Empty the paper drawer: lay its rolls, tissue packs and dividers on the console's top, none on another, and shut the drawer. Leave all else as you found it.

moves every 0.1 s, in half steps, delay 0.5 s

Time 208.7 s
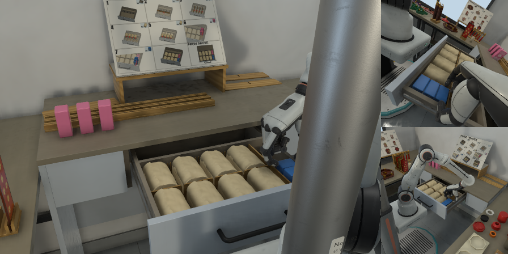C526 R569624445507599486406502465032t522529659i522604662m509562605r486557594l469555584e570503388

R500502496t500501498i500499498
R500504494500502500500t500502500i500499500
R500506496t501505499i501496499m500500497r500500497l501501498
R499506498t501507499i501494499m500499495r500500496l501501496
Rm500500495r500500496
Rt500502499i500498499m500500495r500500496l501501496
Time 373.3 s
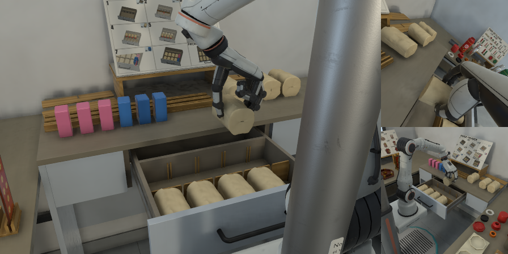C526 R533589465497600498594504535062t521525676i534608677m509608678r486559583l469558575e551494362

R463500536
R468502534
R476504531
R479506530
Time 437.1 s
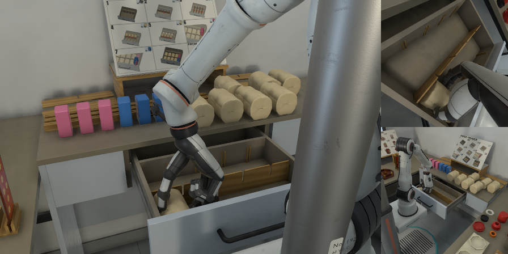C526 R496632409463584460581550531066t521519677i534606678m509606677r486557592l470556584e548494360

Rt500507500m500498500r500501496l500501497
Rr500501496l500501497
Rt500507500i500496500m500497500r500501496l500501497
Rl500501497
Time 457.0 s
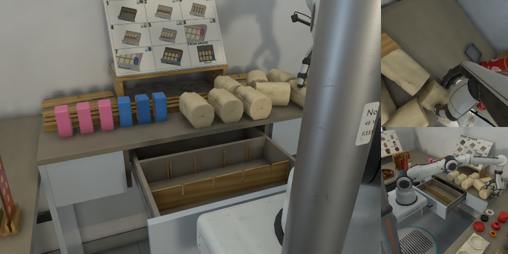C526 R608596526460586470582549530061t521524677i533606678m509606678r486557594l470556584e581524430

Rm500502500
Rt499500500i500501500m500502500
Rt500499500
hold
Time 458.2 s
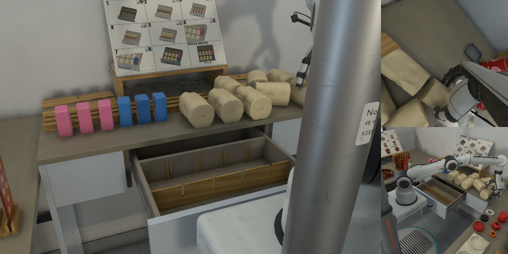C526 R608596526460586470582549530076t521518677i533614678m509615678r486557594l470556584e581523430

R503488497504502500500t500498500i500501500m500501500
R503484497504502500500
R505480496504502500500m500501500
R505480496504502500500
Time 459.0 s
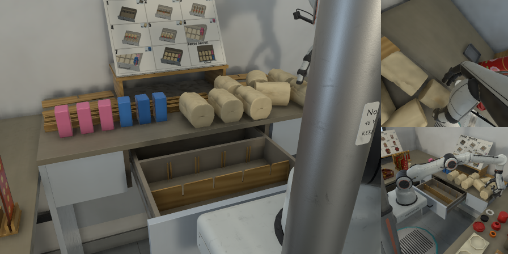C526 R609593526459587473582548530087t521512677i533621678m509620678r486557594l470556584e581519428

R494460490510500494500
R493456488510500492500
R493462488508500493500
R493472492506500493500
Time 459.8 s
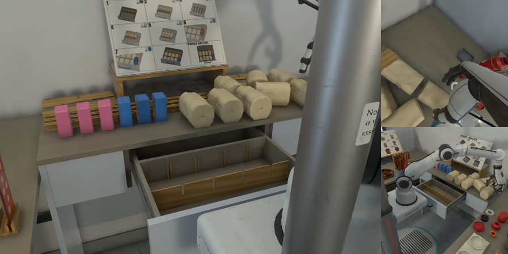C526 R611581524463591484585541534088t521512677i533621678m509621678r486557594l470556584e579501419

hold
R499496498
Re501508502
Re500514500
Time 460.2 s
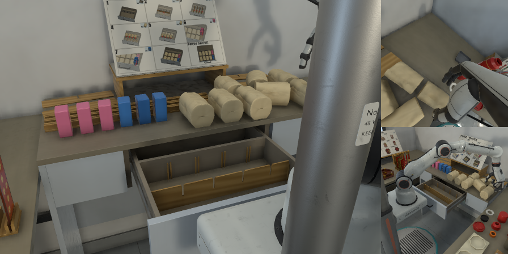C526 R610578524466593487586537535088t521512677i533621678m509621678r486557594l470556584e577496416

Re500518500
Re500522500
Re500528500
Re500536500
Re500540500
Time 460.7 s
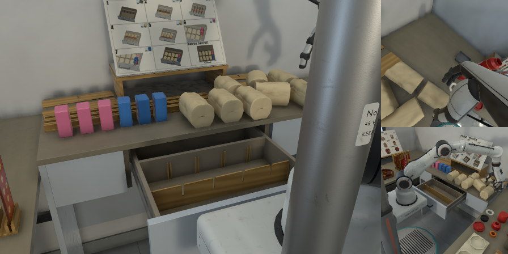C526 R610577524465593487586537535088t521512677i533621678m509621678r486557594l470556584e577497416

R499496496e501542502
Re501544504
Re502548506
Re503550507
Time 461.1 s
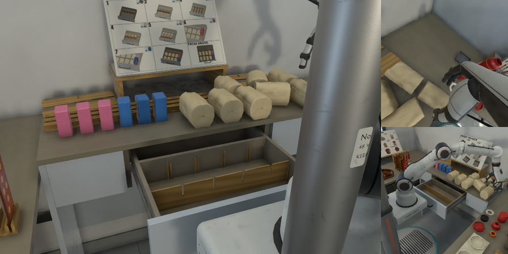C526 R610577524466593487586537535088t521512677i533621678m509621678r486557594l470556584e577501415

Re503552507
R499498498e503548507
Re504546509
Re504544509
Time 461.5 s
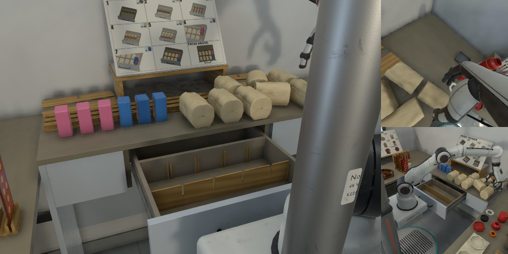C526 R610577524466593487586537535088t521512677i533621678m509621678r486557594l470556584e577510415

R499500496e504540509
R499500496e503530507
Re502522506
hold
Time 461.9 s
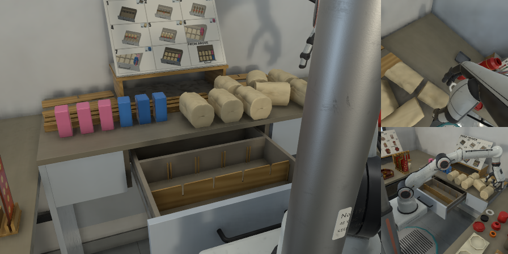C526 R610577524466593487586537535088t521512677i533621678m509621678r486557594l470556584e577520416

hold
hold
R495498498501496497500t500501500i500499500m500499500
R490496497503492497500
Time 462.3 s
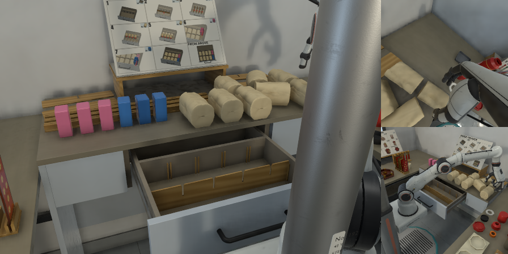C526 R610577524466593487586537535088t521512677i533621678m509621678r486557594l470556584e578528418

R481492497506488493500
R477490496508482488500
R471488498511476485500
R470488499512474482500
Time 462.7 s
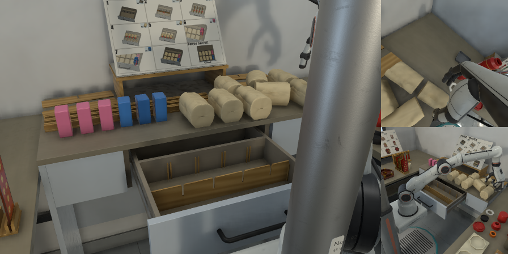C526 R610577524465593487586537535088t521512677i533621678m509621678r486557594l470556584e578529418

R468488495512474482500
R464488495513474484500
R465488494513474484500
R465488494513474484500
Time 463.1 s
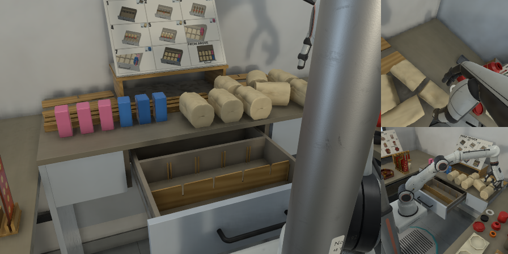C526 R607577524472595487584531544087t521512677i533620678m509620678r486557594l470556584e574522413

R466490496513474484500
R466494496512472487500
R468500495513472490500
R470504495514474492500
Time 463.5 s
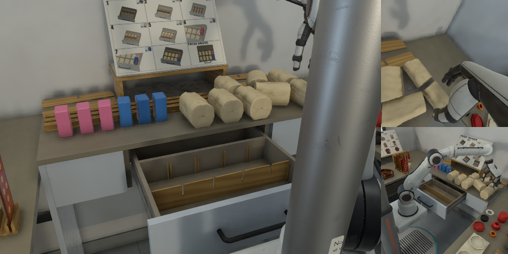C526 R601575524486599491576516563086t521512677i533620678m509620678r486557594l470556584e568511402

R472510494515474494500
R473514496515474494500
R473514496515474494500
R471512497514474497500
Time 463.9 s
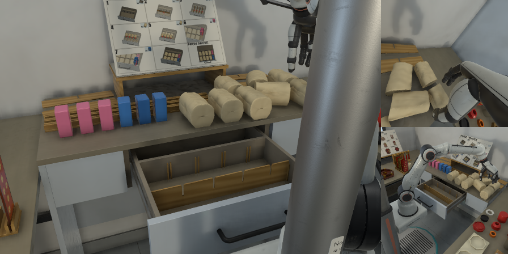C526 R594573524499600498562502578086t521512677i533620678m509620678r486557594l470556584e564505393

R471514497514474497500
R473514496514474497500
R474514495514476497500
R480512497512480497500
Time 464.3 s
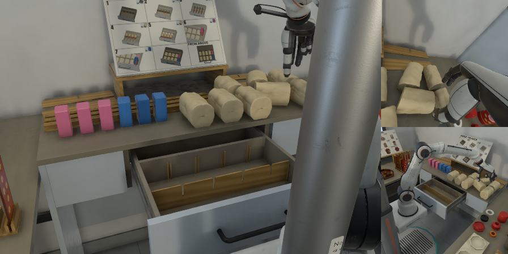C526 R588576524505599509544490589086t521512677i533620678m509620678r486557594l470556584e563500384

R486508497508486499500
R493504498504490500500
hold
hold
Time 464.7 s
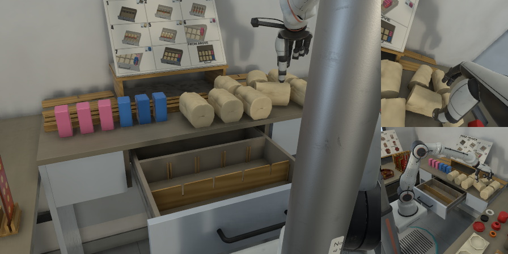C526 R581579524506598520525479595086t521512677i533620678m509620678r486557594l470556584e562498379

hold
hold
hold
hold
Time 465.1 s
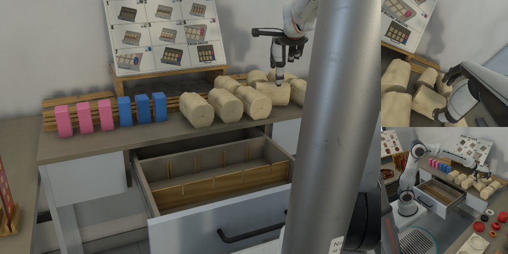C526 R577581525505596527513472595086t521512677i533620678m509620678r486557594l470556584e562497377

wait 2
R502502499
R502506499
R499508498
R499510498
R499510498
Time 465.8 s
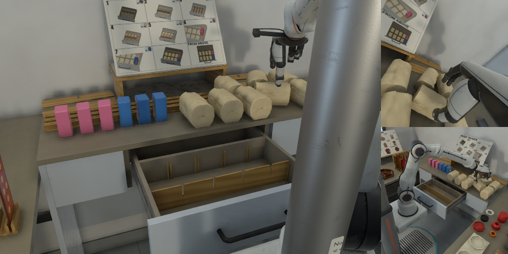C526 R577581525505596527512473595086t521512677i533620678m509620678r486557594l470556584e562497377

R501510497
R499508498
R499510498
R499510498
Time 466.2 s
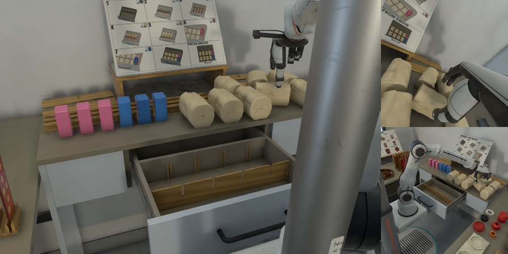C526 R578582525505596527512473595086t521512677i533620678m509620678r486557594l470556584e562498377

R500510500
R500510500
R499510498
R499508496501500502500
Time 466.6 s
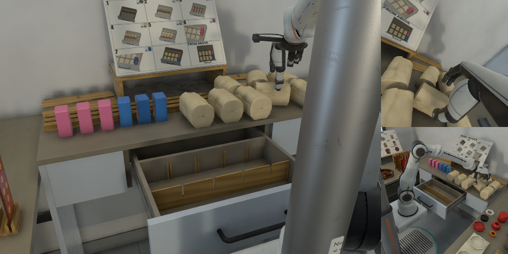C526 R578585525505596527512473595086t521512677i533620678m509620678r486557594l470556584e562498378

R499508496
R501508497
R500508500
R500508500
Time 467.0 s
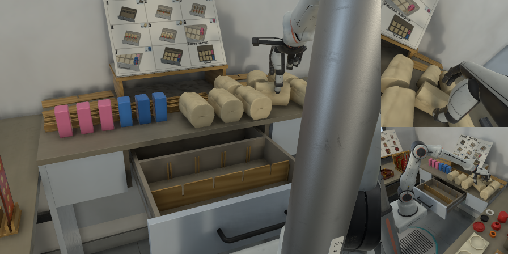C526 R577587525505596527512473595086t521512677i533620678m509620678r486557594l470556584e563498379

R501510497
R501510497
R502510499
R500510500
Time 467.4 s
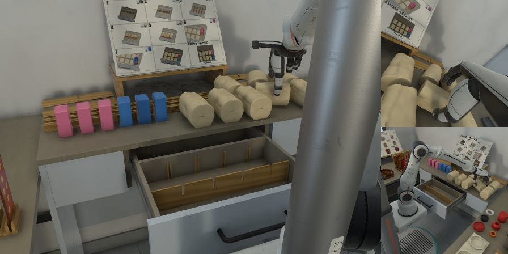C526 R577590525504596527513473595086t521512677i533620678m509620678r486557594l470556584e563498380

R499510498
R499510498
R499510498
R499510498
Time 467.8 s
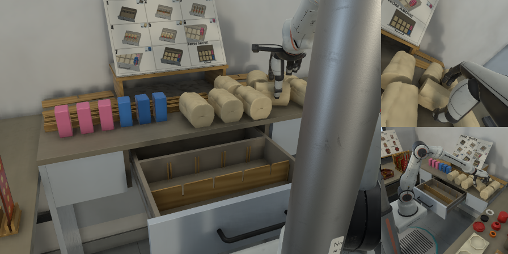C526 R577592525504596527513473595086t521512677i533620678m509620678r486557594l470556584e563499381

R499510498
R500508496
hold
hold
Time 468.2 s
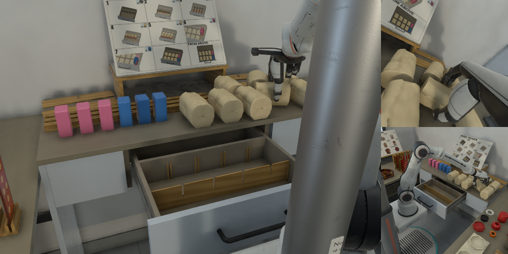C526 R577595525504596527513473595086t521512677i533620678m509620678r486557594l470556584e563499382

hold
R500496500t500502500i500497500m500498500
R503494501499502498500t500508500i500492500m500492500
Rt500512500i500488500m500488500
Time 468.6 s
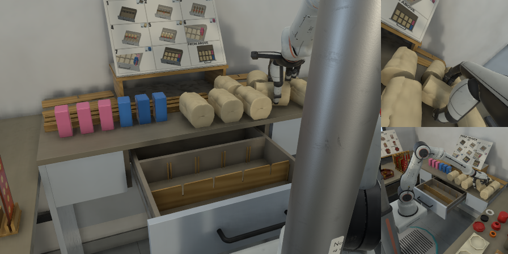C526 R577597525504596527513473595086t521512677i533620678m509620678r486557594l470556584e563500383

Rt500511500i500488500m500488500
Rt500510500i500495500m500495500
Rt500508500i500495500m500494500
Rt500501500i500498500m500497499r500500499
Rt501505499i500495500m500494499r500500496l500501497
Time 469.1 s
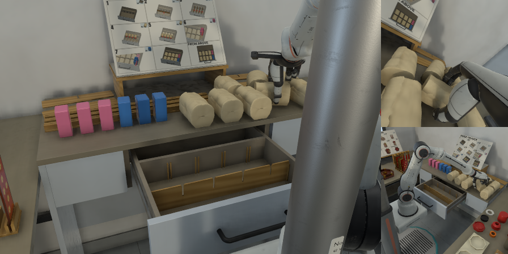C526 R578597525505596527513473595081t521515677i533617678m509617678r486557594l470556584e563500383

Rt501506499i500495500m500494499l501501496
Rr500500496
Rt500506499i500495499r500500496l501501497
Rt500507499m499495499r500500496l500501497
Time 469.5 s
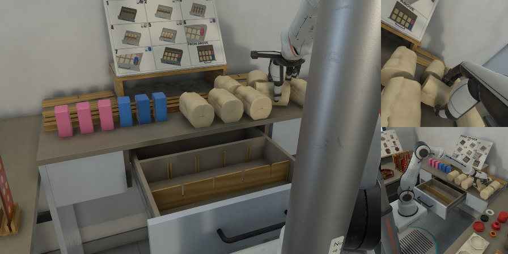C526 R578597525505596527513473595063t521524677i533608678m509608679r486557594l470556584e563500383

Rr500501496l500501497
R499494496r500501496l500501497
R498490494i500496500m500496499l500501497
R498484494r500501497
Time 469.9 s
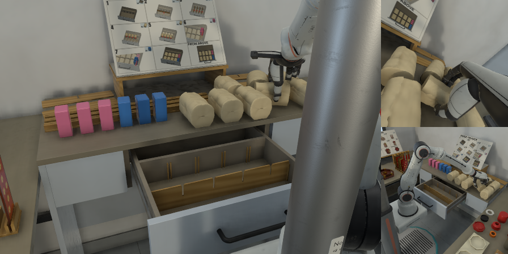C526 R578597525505596527513473595060t522524677i534605678m509605678r486557590l470556581e563500383

R500478494r500502498
R500470494501498502500t500507499m500496499
R500464494
R500458494
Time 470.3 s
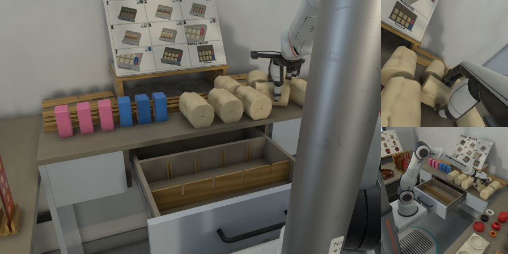C526 R578597525505596527513473595057t522525676i534604678m509603678r486558585l470558577e563500383

R500452496
R500450496i499496499
R498448494
R497450493
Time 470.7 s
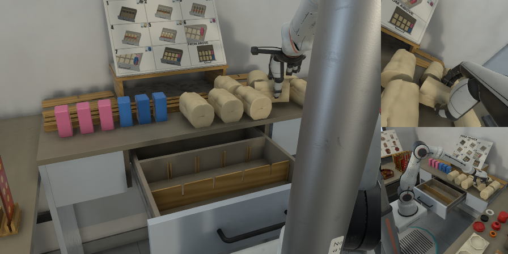C526 R577593524504596527513473595056t522525676i534603678m509602678r486560582l469559575e563499380

R498454494
R499458496
R500470496
R501482497
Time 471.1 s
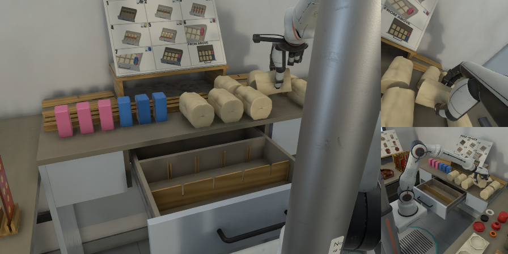C526 R577583524504596527513472595055t522526676i534603678m509602678r486560582l469559575e562497377

R501492497
R501496497
hold
hold
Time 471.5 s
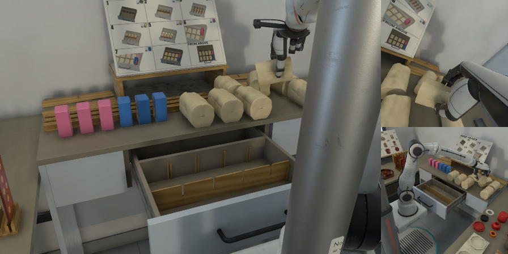C526 R577574523504596527513473595055t522526676i533602678m509602678r486560582l469559575e562496373

hold
hold
hold
hold
